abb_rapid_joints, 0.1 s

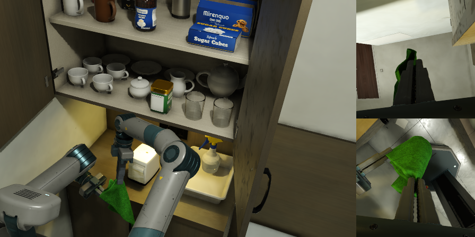R joints 128 11 -119 86 -39 81 107, 551 -8 272, -22 2 -98, -73 -67 14, 6. L joints 100 -18 146 85 -86 -108 17, 594 40 55, -21 -93 -30, 98 -22 0, 3. Torso joints 726. Camera -364 -516 1313, 78 24 -57, 34 -94 7
T_ROB_R: MoveAbsJ [127.8,10.7,-118.9,86.4,-38.9,80.8,106.6], vmax, fine, tool0;
T_ROB_R: g_MoveTo 6.1;
T_ROB_L: MoveAbsJ [100.5,-18.1,146.4,85.3,-86.0,-108.2,16.8], vmax, fine, tool0;
T_ROB_L: g_MoveTo 3.0;
Set_torso [725.7];

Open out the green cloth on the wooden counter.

T_ROB_R: MoveAbsJ [127.0,12.9,-116.8,90.5,-44.1,76.8,99.0], vmax, fine, tool0;
T_ROB_R: g_MoveTo 5.5;
T_ROB_L: MoveAbsJ [102.0,-18.8,143.1,86.1,-87.0,-105.8,18.5], vmax, fine, tool0;
T_ROB_L: g_MoveTo 3.9;
